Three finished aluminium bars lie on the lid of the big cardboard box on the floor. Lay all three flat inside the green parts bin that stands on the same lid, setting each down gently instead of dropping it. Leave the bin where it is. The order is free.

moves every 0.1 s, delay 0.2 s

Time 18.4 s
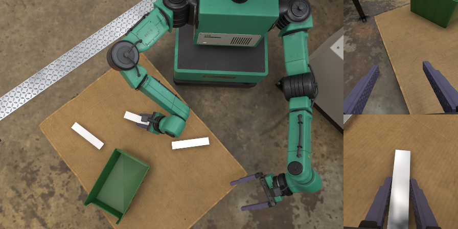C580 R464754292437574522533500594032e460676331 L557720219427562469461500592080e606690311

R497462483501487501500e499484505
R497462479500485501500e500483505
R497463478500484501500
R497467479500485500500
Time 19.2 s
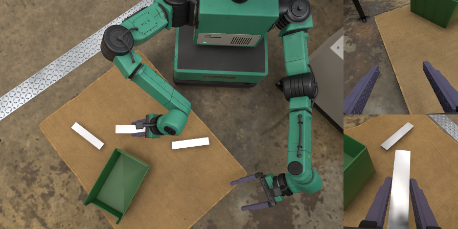C580 R461729278433575499498500600032e457666336 L557720219427562469461500592080e606690311

hold
hold
R500491499499496500500
R500483496499492500500
R498478486500486500500
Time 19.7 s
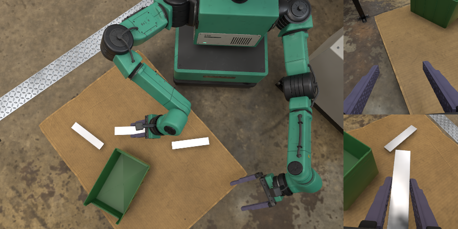C580 R461728277433574498496500600032e457666337 L557720219427562469461500592080e606690311

R496479473500480500500
R494485458500477500500e500497502
R493493447499475500500e502505495
R492497442499474500500e502511492
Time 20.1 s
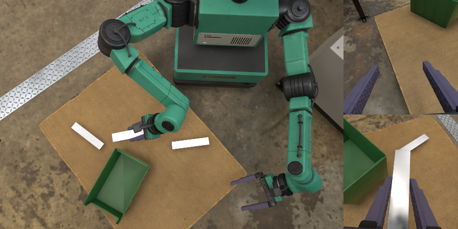C580 R460720271435574484476500597032e455664340 L557720219427562469461500592080e606690311

R491498441499474500500e504509491
R491498441498473500500e507506489
R491498441498473500500e510506487
R492498443498475500500
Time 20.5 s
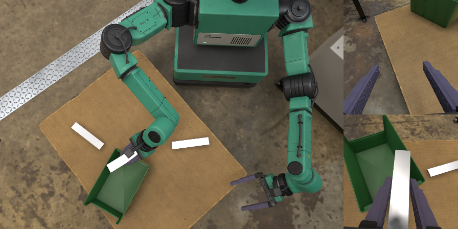C580 R457719247446575463443499582032e457667336 L557720219428562469461500592080e606690311

R493497447498477501500
R495498460498482501500
R497498474498488500500
R499497487498494500500
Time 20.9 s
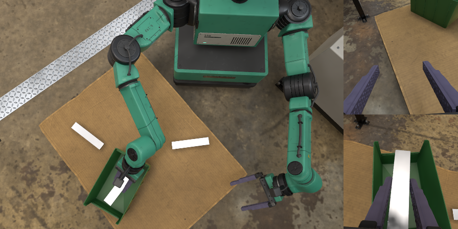C580 R453719223463575445417500556032e463670329 L558720219428562469461500592080e606690311

R500498496499498500500
hold
hold
R501506501500500499500
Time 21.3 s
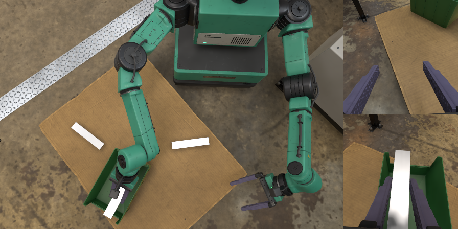C580 R452719216469574440411500546032e467672326 L557720219427562469461500592080e606690311

R501514500499500498500
R501526499499500496500
R502535500498500495500
R502540499498500495500e501516497
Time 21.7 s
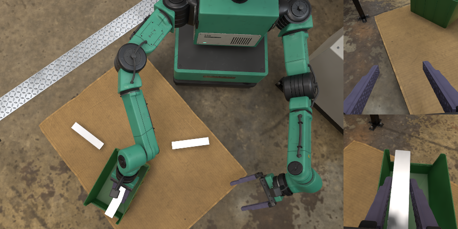C580 R452723215471574440411503546032e467673326 L558720219427562469461500592080e606690311

R501540499498500495500
R502537499498500496500
R502535499499500496500
R502529499
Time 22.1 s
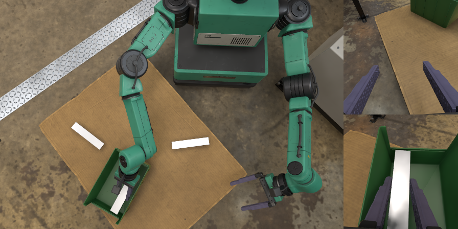C580 R453741215476575438412511546032e467680325 L557720219427562469461500592080e606690311

R501522500499500499500
R501513500
R500507500
hold
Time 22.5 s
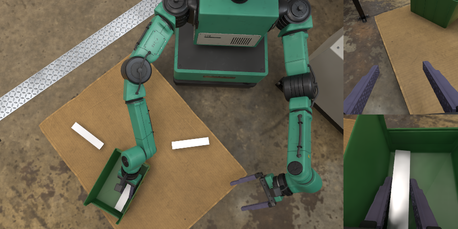C580 R453753214479575437412514546032e469687324 L557720219428562469461500592080e606690311

hold
hold
R501500501501500499514
R501500501501500499504
hold
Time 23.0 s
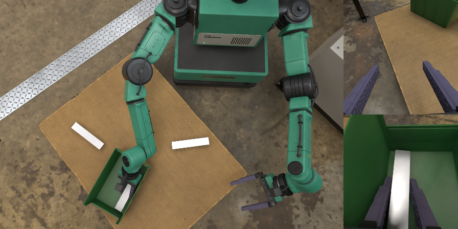C580 R453754214478574437412514546032e470689323 L558720219427562469461500592080e606690311

hold
R501500501
hold
R501498502
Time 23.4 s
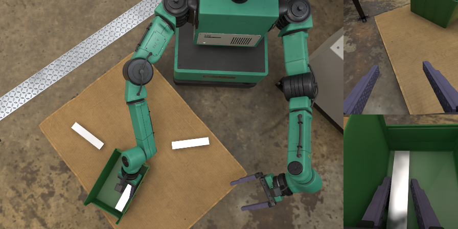C580 R453754214479575437412514546036e470689323 L557720219427562469461500592080e606690311

R500494502
R498485502500500500500
R497472502500500501500
R496459502501500502500
R496449502501500503500e495475504
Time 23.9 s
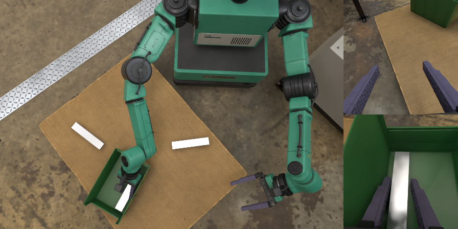C580 R453752214479575438412514546036e469687324 L558720219427562469461500592080e606690311

R495443504502501504500e498473503
R493442506503503504500e501476504
R488453515503508504500e498478504
R481468527503516503500
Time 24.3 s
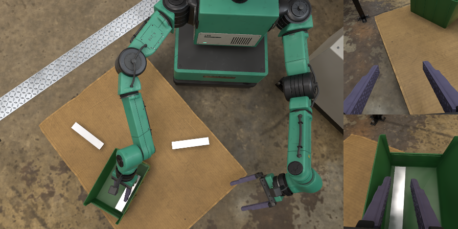C580 R451731215475575439412509547036e466677326 L557720219427562469461500592080e606690311

R474484538502524502540
R468496547502530501540
R465503552502534501540
R464504553502535501518
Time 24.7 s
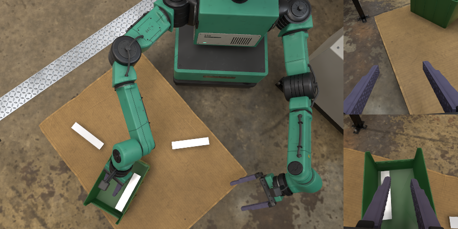C580 R443717225460576448424504565036e462669331 L557720219427562469461500592080e606690311

R465509552502533500500
R467515550502529500500
R469525547502524500500
R472535542502519500500
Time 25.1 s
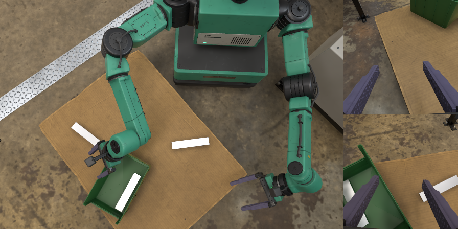C580 R428719247441576474463502593080e456669337 L557720219427562469461500592080e606690311

R475541539502515500500e487523513
R477541537501513500500
R480535530501510500500
R486524521501507500500
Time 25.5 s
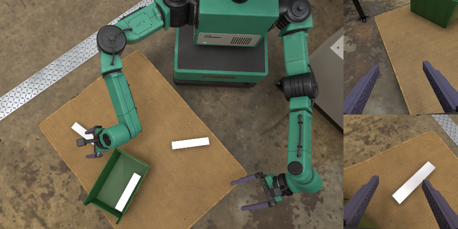C580 R416733265437577494491500600080e450676343 L557720219427562469461500592080e606690311

R493513512500504500500
R497504506
hold
hold
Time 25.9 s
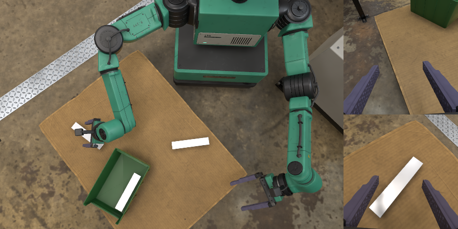C580 R410744275436577502502500600080e447681346 L557720219427562469461500592080e606690311

hold
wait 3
R501498499
hold
R500499500
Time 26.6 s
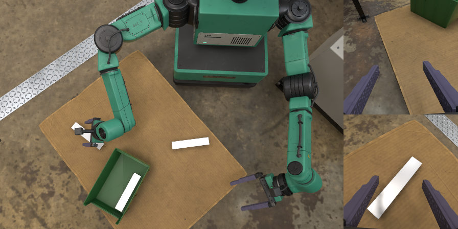C580 R410745275436577502502500600080e447681347 L557720219427562469461500592080e606690311

hold
hold
R498502501
R495507502
R491513503500501501500
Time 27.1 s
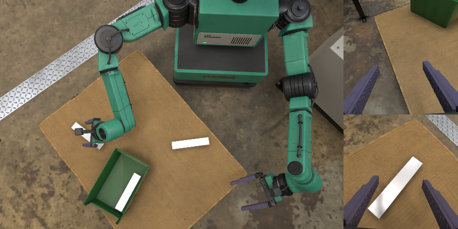C580 R410745275436577502502500600080e447681347 L557720219427562469461500592080e606690311

R489518503
R491518502
R493515502
R497510501
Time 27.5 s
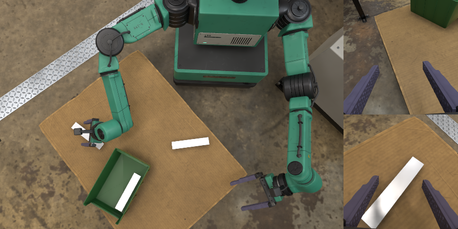C580 R406752276436577503504499600080e448683346 L557720219428562469461500592080e606690311

R499506500
hold
hold
R501499501500500500460
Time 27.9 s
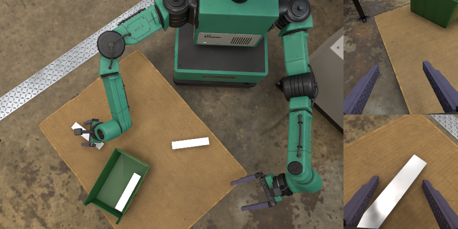C580 R404756276436577503503499600080e448685345 L557720219427562469461500592080e606690311

R501499501500500500460
R500499500500500500460
R500499500500500500460
R500499501500500500490
R500499500500500500460
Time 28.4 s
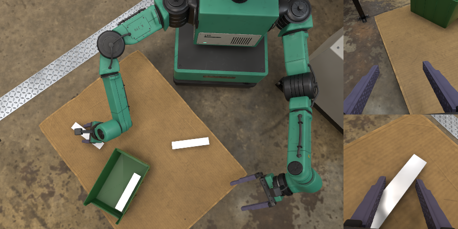C580 R404756276436577503503500600042e448685345 L557720219427562469461500592080e606690311

hold
hold
hold
hold
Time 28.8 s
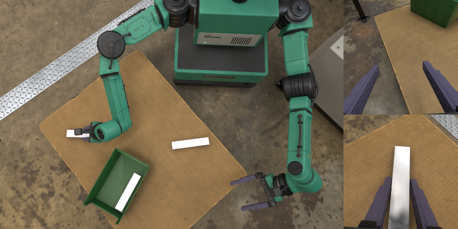C580 R404756276436577503503500600032e448685345 L557720219427562469461500592080e606690311

R501496500
R501491500500499500500
R503482497499497501500
R505472492499494501500
R509464487500491500500
